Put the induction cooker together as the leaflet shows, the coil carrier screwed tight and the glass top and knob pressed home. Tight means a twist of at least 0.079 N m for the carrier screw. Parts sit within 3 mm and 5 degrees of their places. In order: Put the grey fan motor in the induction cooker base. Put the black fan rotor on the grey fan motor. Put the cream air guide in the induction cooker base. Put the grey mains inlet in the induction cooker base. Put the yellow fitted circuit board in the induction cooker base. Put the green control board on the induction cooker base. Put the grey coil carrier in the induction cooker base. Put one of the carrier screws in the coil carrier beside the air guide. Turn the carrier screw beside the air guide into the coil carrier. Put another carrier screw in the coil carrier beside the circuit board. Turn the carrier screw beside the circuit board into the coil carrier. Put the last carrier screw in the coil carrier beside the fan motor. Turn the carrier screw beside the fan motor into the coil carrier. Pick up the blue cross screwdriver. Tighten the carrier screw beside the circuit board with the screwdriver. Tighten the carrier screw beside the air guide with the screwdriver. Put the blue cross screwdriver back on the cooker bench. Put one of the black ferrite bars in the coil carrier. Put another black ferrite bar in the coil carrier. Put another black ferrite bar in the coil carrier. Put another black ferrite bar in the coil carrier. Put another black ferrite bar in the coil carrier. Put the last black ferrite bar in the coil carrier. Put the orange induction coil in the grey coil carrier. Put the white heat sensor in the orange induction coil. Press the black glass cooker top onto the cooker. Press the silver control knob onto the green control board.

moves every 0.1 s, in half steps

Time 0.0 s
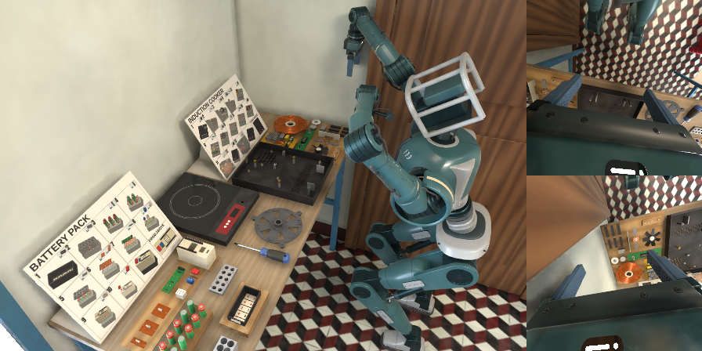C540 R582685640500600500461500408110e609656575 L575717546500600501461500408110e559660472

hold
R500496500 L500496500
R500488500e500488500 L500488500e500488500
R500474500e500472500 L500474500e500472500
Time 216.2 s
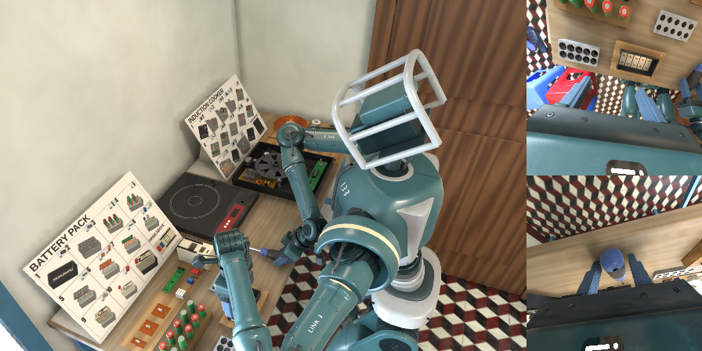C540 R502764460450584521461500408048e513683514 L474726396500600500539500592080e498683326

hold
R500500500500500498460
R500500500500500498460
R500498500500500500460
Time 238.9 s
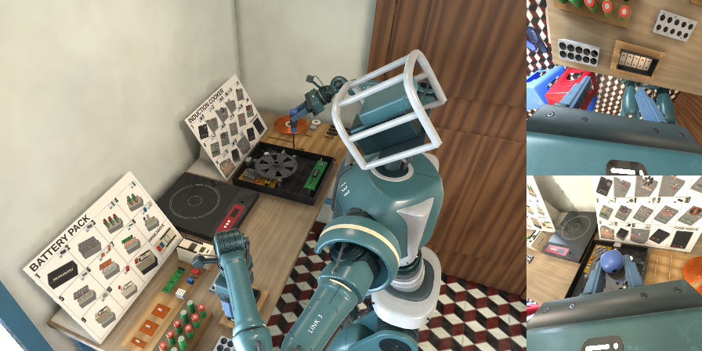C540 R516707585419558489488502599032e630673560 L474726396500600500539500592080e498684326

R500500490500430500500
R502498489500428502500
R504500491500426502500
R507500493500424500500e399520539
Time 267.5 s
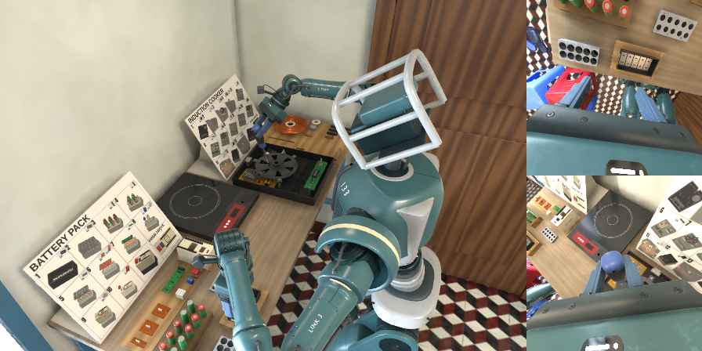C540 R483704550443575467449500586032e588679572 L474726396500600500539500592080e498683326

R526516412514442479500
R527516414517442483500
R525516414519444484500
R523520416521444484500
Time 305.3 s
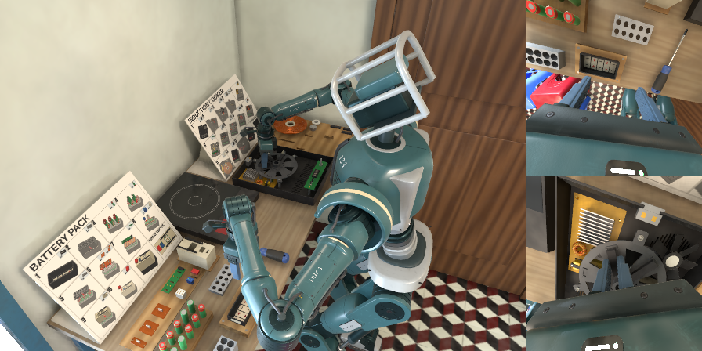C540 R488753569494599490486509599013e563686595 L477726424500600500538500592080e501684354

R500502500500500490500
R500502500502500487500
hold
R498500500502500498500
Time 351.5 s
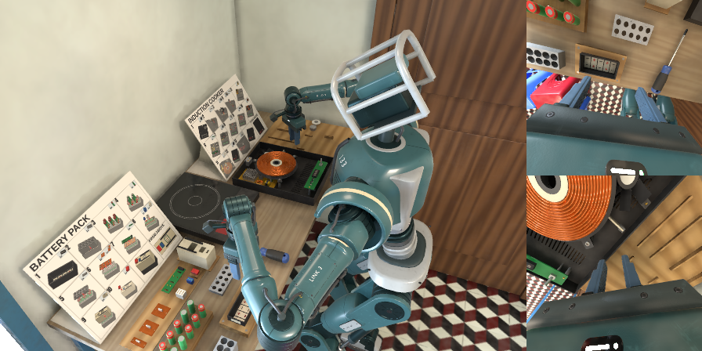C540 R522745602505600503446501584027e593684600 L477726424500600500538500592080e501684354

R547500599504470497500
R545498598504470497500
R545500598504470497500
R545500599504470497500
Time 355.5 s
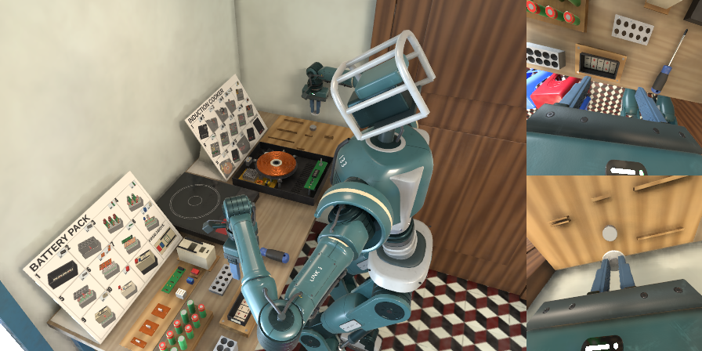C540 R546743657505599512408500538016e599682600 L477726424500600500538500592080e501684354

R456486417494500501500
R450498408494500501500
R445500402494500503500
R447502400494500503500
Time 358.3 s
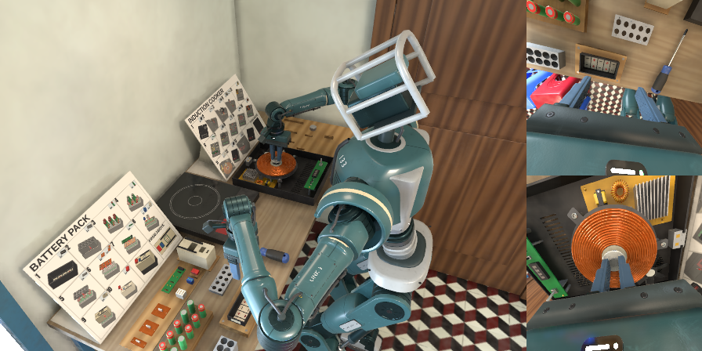C540 R501747571500600500408500538016e572687597 L477726424500600500538500592080e501684354

R500512502
R500512500
R500512500
R500510500
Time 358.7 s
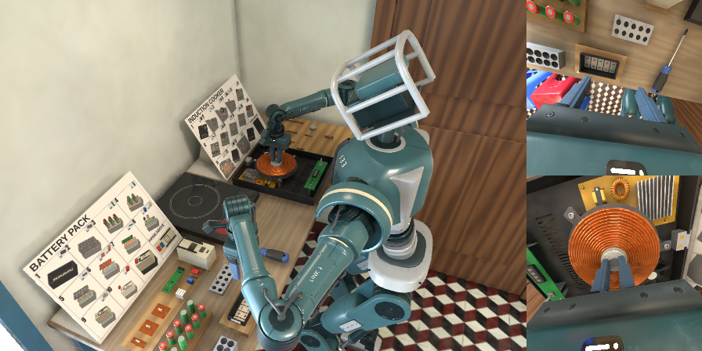C540 R501749571500600500408500538016e572688597 L477726424500600500538500592080e501684354

hold
hold
R500502502500500500515
R500502502500500500507
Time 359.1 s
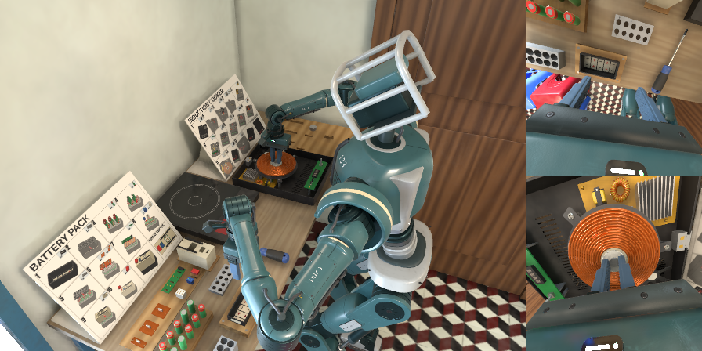C540 R501750571500600500408500538020e572688597 L477726424500600500538500592080e501684354

hold
hold
hold
hold
R498486498500502500500 L494490509
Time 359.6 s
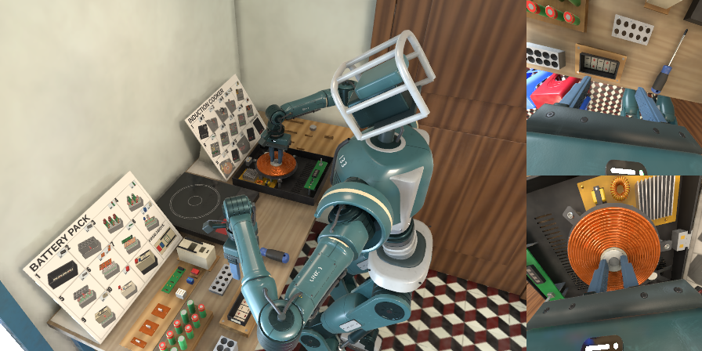C540 R501749571500600500408500539023e572688597 L476726424500600500538500592080e501684354

R491470496498506498540 L484482523502500502500
R475464486494518499540 L466484547507500505500
R457468475492534499540 L450492568509500506500
R439482465488550500540 L440496582510500508500
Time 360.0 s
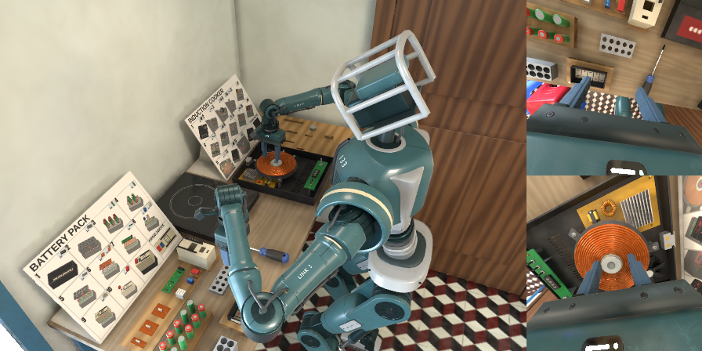C540 R494742567500600495417503555051e567687596 L468723436496600505538497592080e492688362

R425492459484560503533 L435498589512502508500
R421500456485564505500 L434498592512502510500
R419500456485564507500 L434500592512500510500
R417500456485564509500 L434500592512500510500
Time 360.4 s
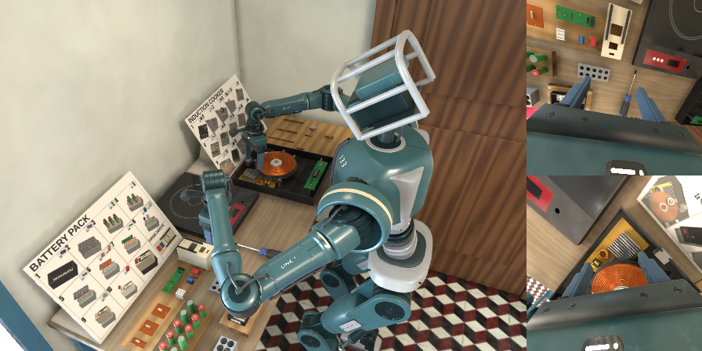C540 R476742558492598485452510587080e554689590 L453723455490599513539492592080e480694379

R417500458486564511500 L434500592512502510500
R415500461488562512500 L434498592514502510500
R416498463490562514500 L436498591514502510500
R416498463493562516500 L433498590512502510500
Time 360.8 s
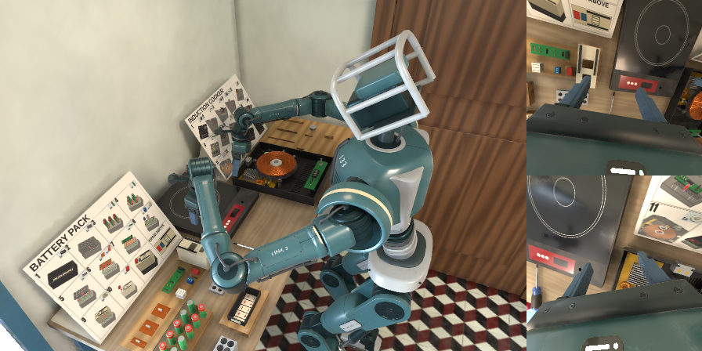C540 R458742549476596484496516599080e544692583 L439723475485596522542486590080e473696396

R418502464495562517500 L433498590512502510500
R431512470497552515500 L435500589512502510500
R445522478498540513500 L440506582512502510500
R467528488499524508500 L453524564510502508500
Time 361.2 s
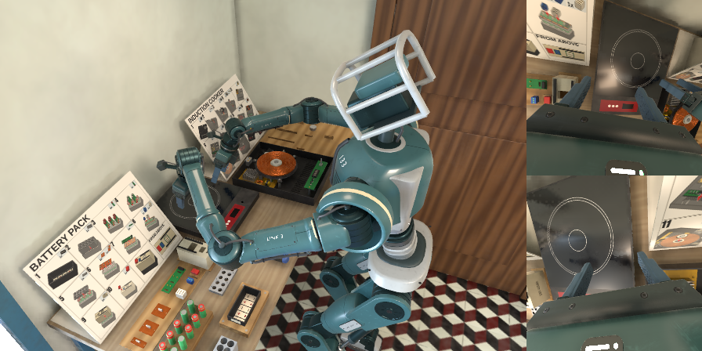C540 R444745543463593492530519594080e536694575 L426724494479593530544482588080e470695412

R487528494501510504500 L467544541507502507500
R496516499500504502500 L483562519
L493570507
L498572500
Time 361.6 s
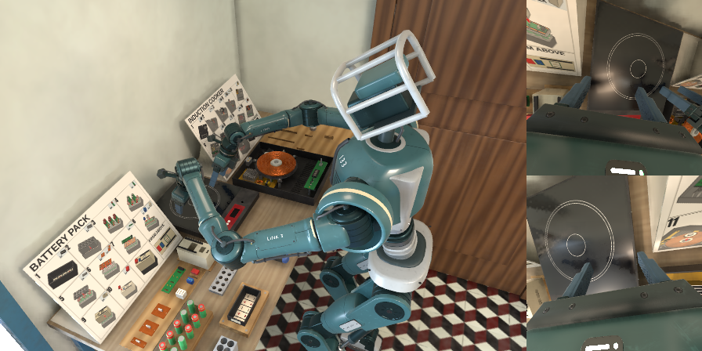C540 R443748542461592494532520593080e535696573 L423737498478592532545481587080e471700417

L500568498
L500554498
L498538500
L500518500
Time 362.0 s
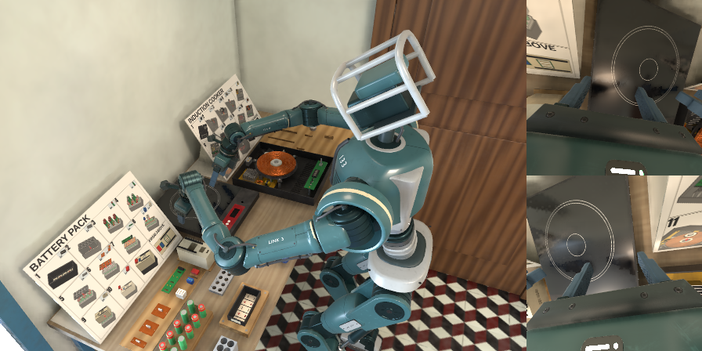C540 R443748542461592494532520593080e535696573 L423748498478592532546481587080e472705416

hold
L500500498
hold
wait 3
R500512500 L500512498500498500500
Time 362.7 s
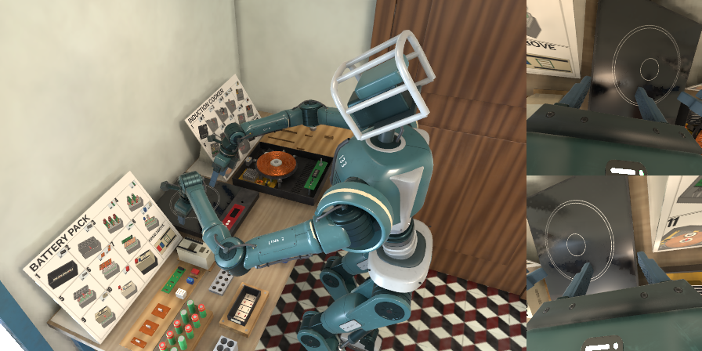C540 R443748542461592494532520593080e535696573 L423748497477592532546481587080e473706416

R500524502 L498526498
R498534502 L497538496498498500500
R498538500 L499542496
R498532498 L500536498
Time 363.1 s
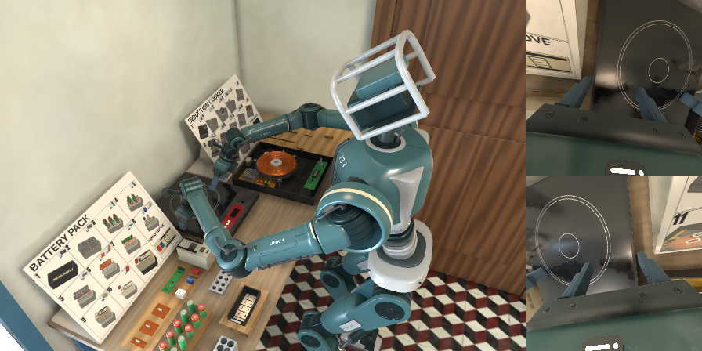C540 R443755543461592494532520593080e535699572 L422756497477592531544482588080e474708416

R499524496 L500526502
R496512491 L504512509
R494504487 L507502515
R493500485 L507498517
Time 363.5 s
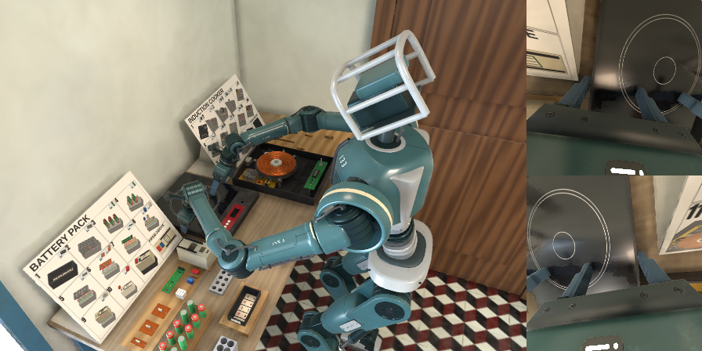C540 R442758541462592494533519593081e534700571 L423759498476592530544482588080e474710417

R492500479 L510498521
R492498479 L510498523
R492498479496496503500
hold
hold
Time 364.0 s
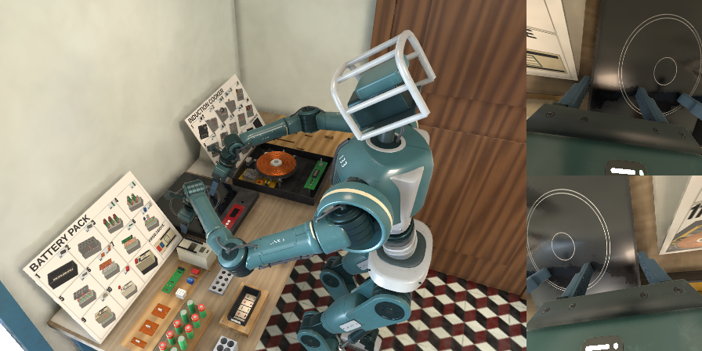C540 R442758541462593496533518593082e533700570 L423759498476593528543484589081e474710418

R492482479 L510480521
R492464479 L510462521
R494444479e492472503 L510444521
R496438476e495468505 L512436520
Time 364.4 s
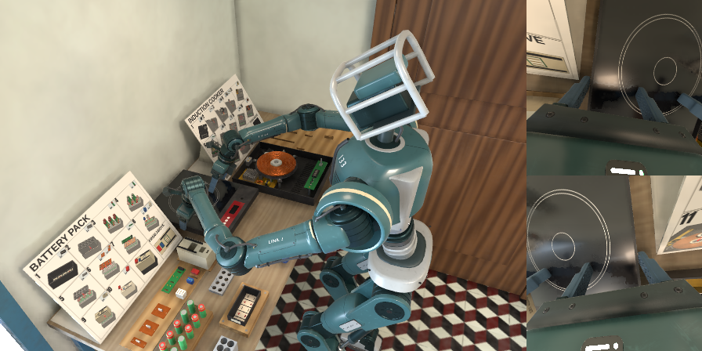C540 R442753542463593496533518593082e533697571 L422754498476593528543484589082e473707418

R494436477 L512434518
R494436477 L512436520
R498434476 L516434519
R507436472 L523434516
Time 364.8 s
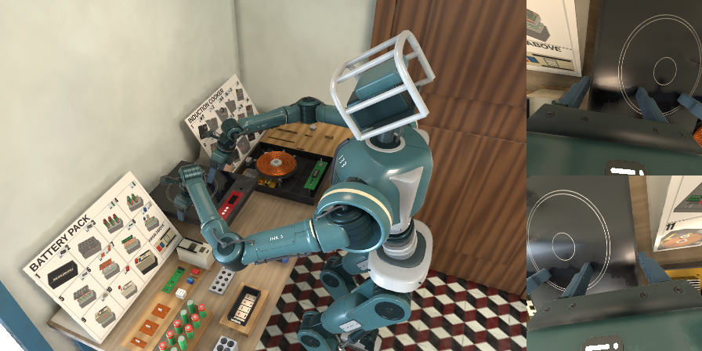C540 R442741541463593496533518593082e533691572 L423742498476593528543484589082e471702417

R530450462 L546448506
R552466452 L568464495
R569480444 L585480488
R577488443 L595488484
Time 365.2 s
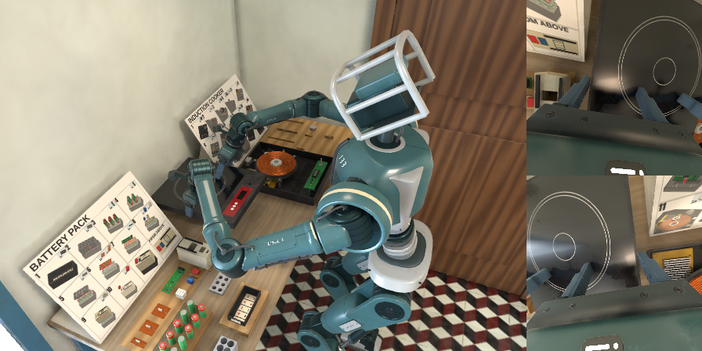C540 R453734537462593496534517592082e538688578 L433735493476593528542484589082e472702410

R580494440 L599494484
R581494442 L599494484
R583494444 L599494488
R583494452 L599494496
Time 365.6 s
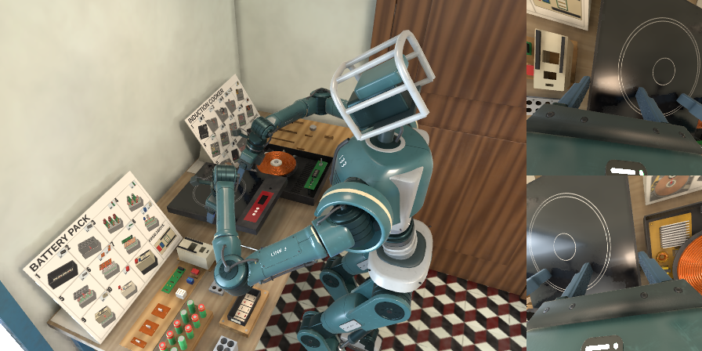C540 R472734529462593497534517592082e546689585 L452735486475593528542484589082e474705399

R578494479 L595494521
R573494509 L589494551
R560494536 L577494577
R548494552e580490536 L566494592
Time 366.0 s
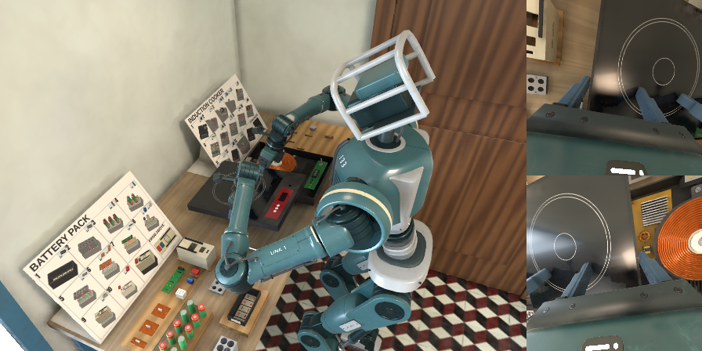C540 R488734535462593497534517592083e559690592 L468735492475593528542484589082e474707405

R543494557e585486533 L561494597
R541494557e586488527 L559494597
R541494557e587490520 L561494597506504499500
R541492557e586484515 L561492597
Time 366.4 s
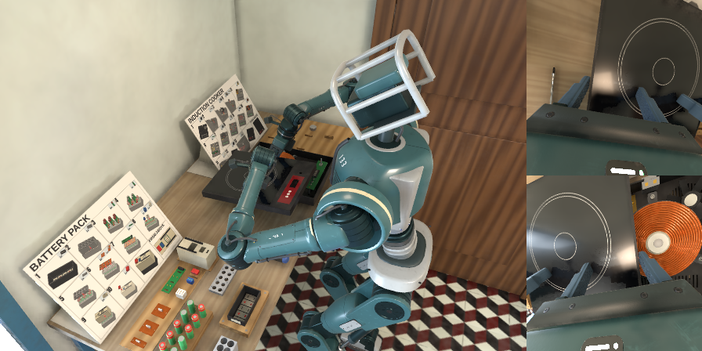C540 R498734552463593496534517593083e580687599 L478735509475593528542484589082e474708425

R541492557 L561492597
R539492558 L559492597
R539492558497494505507 L559492597
R539494558 L561494597
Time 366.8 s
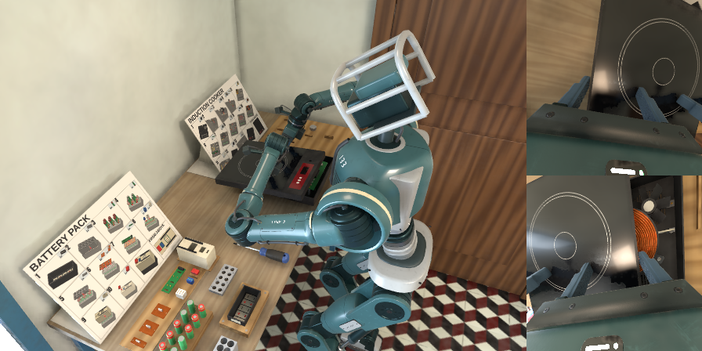C540 R508734570463593496533517593083e599683600 L488735527475593528542484589082e478707444

R539494558 L561494597
R537494554 L558494593
R530502541 L551500578
R521512525 L542510561
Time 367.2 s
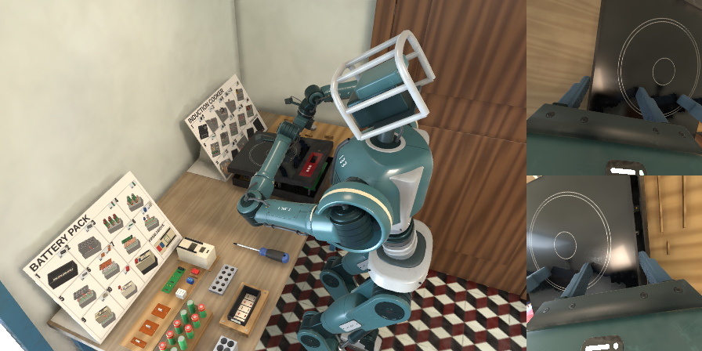C540 R518735586462593496532517593083e613680597 L498736543475593528542484589082e486705460

R507524503 L528522542
R495530487 L517530525
R492530479 L513530516
R492524477 L513524514
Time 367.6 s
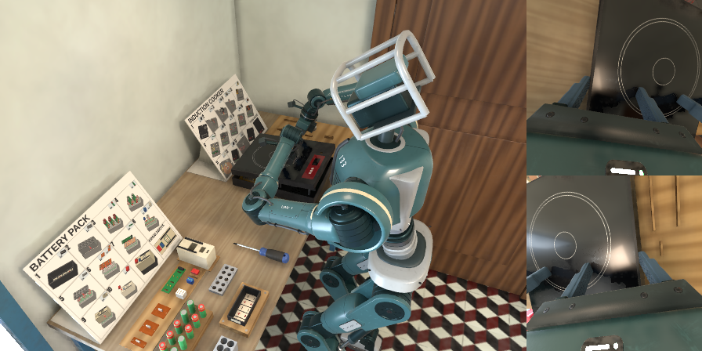C540 R519742589462593497533517593083e615680596 L500743546475593529542484589082e488707462

R492512477 L513510514
hold
R490496477
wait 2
L513492516
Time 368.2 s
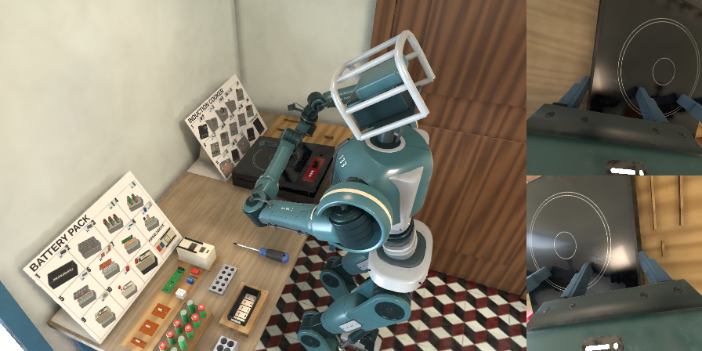C540 R520744589462593496533517593083e615681596 L500745546475593529542484589082e488708461

hold
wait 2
R491492475497494507500 L515490514509502504500
R491492473498494513500 L516490511510502508500
R491494473499494514500 L516490511510502508500
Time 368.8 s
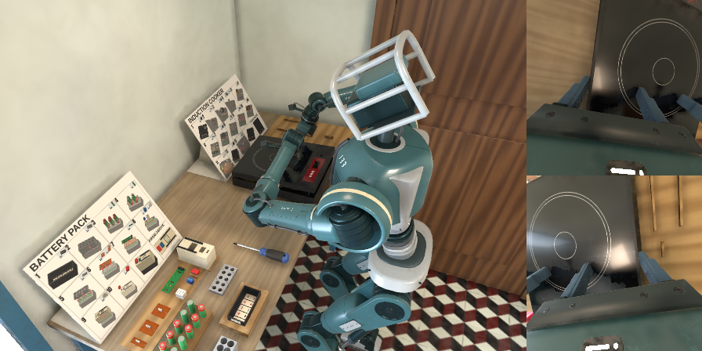C540 R520744589460592497532517593083e616680596 L500745546472591530542484589082e488708461

R491494473498494513500 L514490512510502508500
hold
hold
hold
hold
